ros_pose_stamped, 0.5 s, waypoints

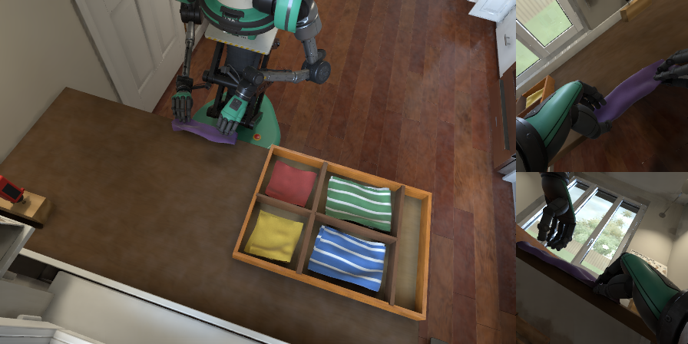R 423 -78 745, 85 38 -38, 35 15 93, 0, tips 15 35 127, 20 51 126, 2 50 127, -13 48 122, -28 49 109. L 421 78 775, 11 -18 -98, -97 18 -14, 33, tips 15 -23 124, 21 -71 125, 4 -71 125, -12 -71 122, -28 -74 110. Base. Camera 1098 355 1764, -47 -8 -88, -30 95 7
right_pose: {position: {x: 0.4231, y: -0.0782, z: 0.7453}, orientation: {x: 0.452, y: 0.696, z: 0.467, w: 0.304}}
right_gripper: {position: 0.0002}
right_thumb: {thumb_x: 0.0152, thumb_y: 0.0352, thumb_z: 0.1270}
right_index: {index_x: 0.0198, index_y: 0.0512, index_z: 0.1258}
right_middle: {middle_x: 0.0020, middle_y: 0.0496, middle_z: 0.1269}
right_ring: {ring_x: -0.0128, ring_y: 0.0479, ring_z: 0.1221}
right_little: {little_x: -0.0280, little_y: 0.0491, little_z: 0.1093}
left_pose: {position: {x: 0.4208, y: 0.0776, z: 0.7750}, orientation: {x: 0.633, y: -0.767, z: 0.105, w: 0.013}}
left_gripper: {position: 0.0328}
left_thumb: {thumb_x: 0.0151, thumb_y: -0.0232, thumb_z: 0.1240}
left_index: {index_x: 0.0211, index_y: -0.0710, index_z: 0.1253}
left_middle: {middle_x: 0.0038, middle_y: -0.0710, middle_z: 0.1250}
left_ring: {ring_x: -0.0124, ring_y: -0.0715, ring_z: 0.1217}
left_little: {little_x: -0.0278, little_y: -0.0737, little_z: 0.1097}
base: {forward: 0.0000, left: 0.0000, turn_left: 0.000}

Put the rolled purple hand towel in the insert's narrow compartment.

right_pose: {position: {x: 0.4261, y: -0.0783, z: 0.7462}, orientation: {x: 0.451, y: 0.695, z: 0.469, w: 0.306}}
right_gripper: {position: 0.0000}
right_thumb: {thumb_x: 0.0178, thumb_y: 0.0686, thumb_z: 0.1147}
right_index: {index_x: 0.0195, index_y: 0.0373, index_z: 0.1201}
right_middle: {middle_x: 0.0043, middle_y: 0.0406, middle_z: 0.1221}
right_ring: {ring_x: -0.0126, ring_y: 0.0476, ring_z: 0.1217}
right_little: {little_x: -0.0279, little_y: 0.0497, little_z: 0.1093}
left_pose: {position: {x: 0.4209, y: 0.0766, z: 0.7781}, orientation: {x: 0.608, y: -0.764, z: 0.215, w: -0.019}}
left_gripper: {position: 0.0558}
left_thumb: {thumb_x: 0.0151, thumb_y: -0.0113, thumb_z: 0.1239}
left_index: {index_x: 0.0211, index_y: -0.0827, index_z: 0.1252}
left_middle: {middle_x: 0.0038, middle_y: -0.0825, middle_z: 0.1250}
left_ring: {ring_x: -0.0124, ring_y: -0.0832, ring_z: 0.1217}
left_little: {little_x: -0.0278, little_y: -0.0844, little_z: 0.1097}
base: {forward: 0.0001, left: 0.0000, turn_left: 0.000}
